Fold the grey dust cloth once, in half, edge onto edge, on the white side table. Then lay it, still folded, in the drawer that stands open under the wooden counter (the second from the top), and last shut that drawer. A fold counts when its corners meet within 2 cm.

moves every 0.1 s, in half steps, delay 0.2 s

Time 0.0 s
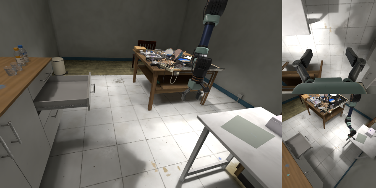C530 R593602423500600500404500471096e619556494

hold
B501505500
B504516500
B508532500
B512546500
B514555499
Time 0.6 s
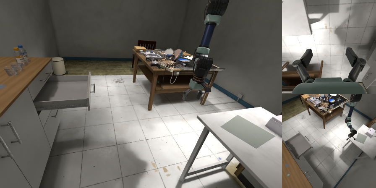C530 R596602423500600500404500471096e622556494

B515555499
B513549500
B510538500
B505522500
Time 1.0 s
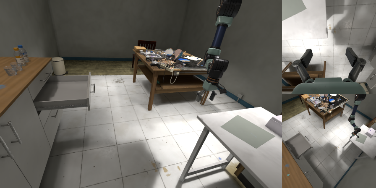C530 R619602424500600500404500471096e643556495

hold
hold
hold
hold
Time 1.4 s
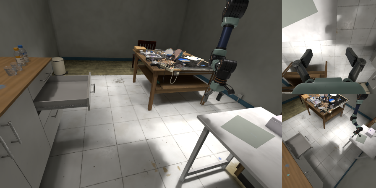C530 R627602425500600500404500471096e654556495

hold
hold
R500504500
R500516500e500516500
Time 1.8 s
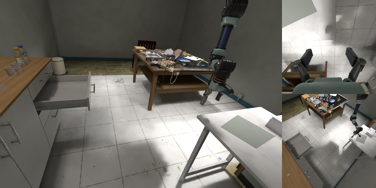C530 R627602425500600500404500471096e654556495

R500532500e500534500
R501540502e500544500
R500534500e500536500
R500520500e500520500
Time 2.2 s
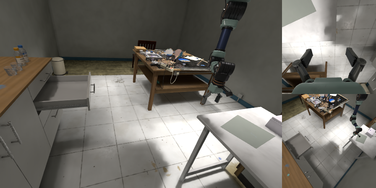C530 R627607425500600500404500471096e654559495

hold
hold
R517502496496514493490
R533502493495526485479
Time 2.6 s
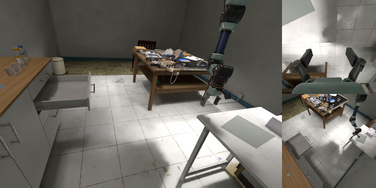C530 R627610425500600500404500471096e654564495

R540504492494532481500
R541504489493532480478
R539504490493532480500
R541502489493532480487
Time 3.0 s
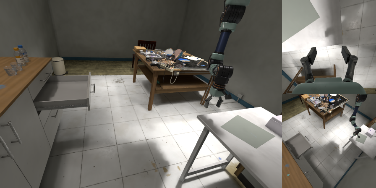C530 R633611423510599496401509488072e654564496

R542504490493534480500
R542504490492532481485
R542504490492532481500
R541502489493532480484
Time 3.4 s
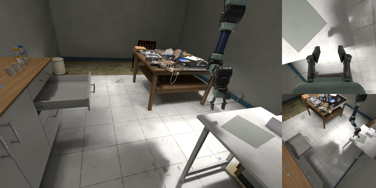C530 R642612421521597488403522511053e655565499

R539502490493532480500
R539502490493532480484
R540504492492532481500
R539504487492532481485
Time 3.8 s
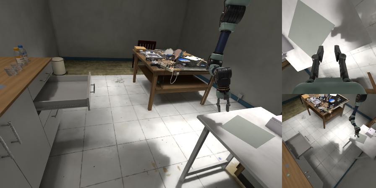C530 R650612419530593477412536531032e657566504

R539504490493532480500
R539502490494532481489
R539504490492534481500
R539508490492532481492
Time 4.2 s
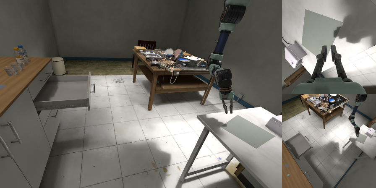C530 R659613416536587465427549548012e660567509

R540518492493526485500
R541530489495520488500
R542542490497516490500
R542548490495514491500
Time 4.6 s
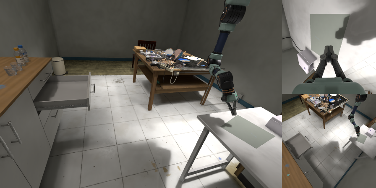C530 R667615414536581453445559559000e661567516

R545552491496512493500
R540548492498512494500
R525530495
R510514499
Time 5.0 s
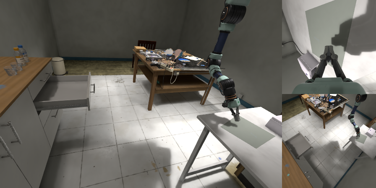C530 R676625412537577448455563563000e662567517

hold
hold
hold
R500504500
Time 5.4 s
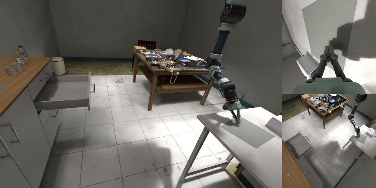C530 R678628412536577447457564564000e662567517

R500508500
R500510500
R499510498
R500510500
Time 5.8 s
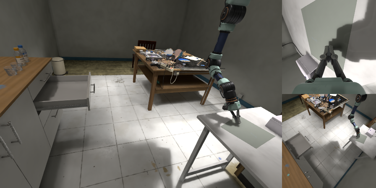C530 R678629412536577447457564564000e662567517

R500510500
R500512500
R500500500
R498500501500500500500
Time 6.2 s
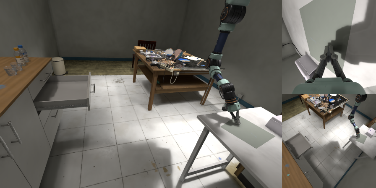C530 R678631411536577447457564563000e662567516

R500500500
R500500500
hold
hold
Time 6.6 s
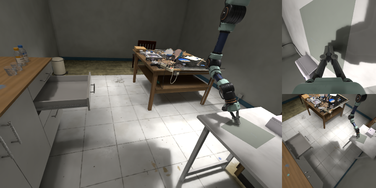C530 R678631411536577447457564563000e662567516

R500502500
R498502504500502500500
R489502520500508500500
R477502541500514500500
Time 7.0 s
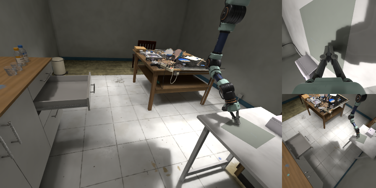C530 R678631411536576447457564563000e662567516

R469502553500516500500
R471502552500518500500
R472502550500518500500
R471502552500518500500
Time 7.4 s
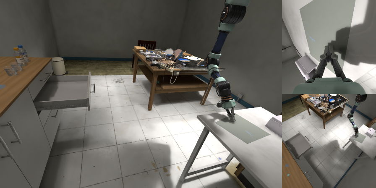C530 R673631419531576444463565567000e662566524

R471502552500518500500
R471502552500518500500
R471502552500518500500
R471500549501518502500
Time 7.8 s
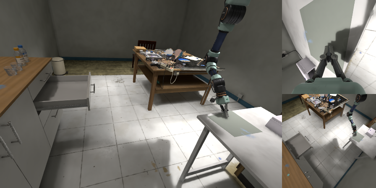C530 R667631430524576440472565571000e665565536

R481490533501512502500
R492480518497506500512
R491478529485500495500
R484484558474496491524
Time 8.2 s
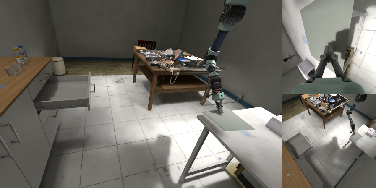C530 R663629438518576438479564574000e668562545

R480492572467498489500
R482496562465498490518
R489516539468500493500
R495534512472500495500
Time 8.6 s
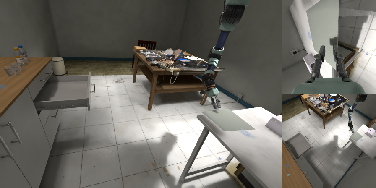C530 R660627449523563426483578561026e681558551

R499532490483500496500
R505516478
R511506470
R510500468
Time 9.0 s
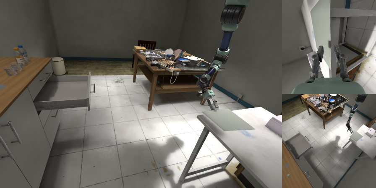C530 R659632451526549417486587547034e690558542

R507498478
hold
hold
hold
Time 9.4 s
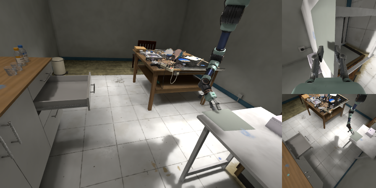C530 R661632446526550417485587547034e683559545

R500500500500500500466
hold
hold
hold
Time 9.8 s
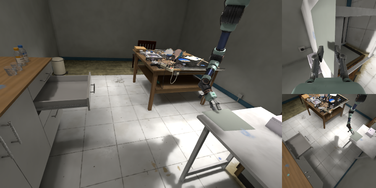C530 R661632446526550417485587547032e682559545

hold
hold
hold
hold
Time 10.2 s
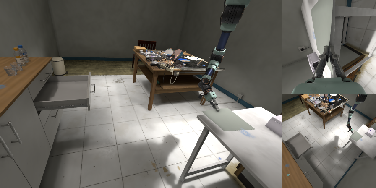C530 R661632446526550417485587547002e682559545

R499498498501500502500
R502482493514500504500
R505464485528500508500
R507454478535500510500
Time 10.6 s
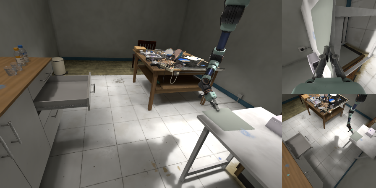C530 R661632446525551418485586549002e682559545

R508454475536500511500
R506464474536502511500
R505470472536502511500
R506474471536502511500
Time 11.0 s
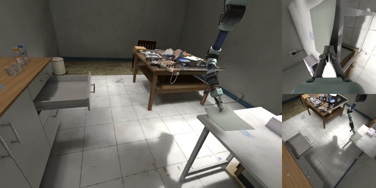C530 R662623442521571433479571568002e674559551

R506476471538502510500
R508478472539502511500
R506478471539500511500
R508478469540500510500
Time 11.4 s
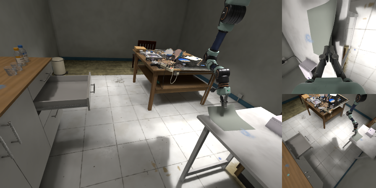C530 R664617436514587452476550583001e665563542

R508482467539502509500
R511484464539502509500
R513488457540502510500
R515498450540500510500
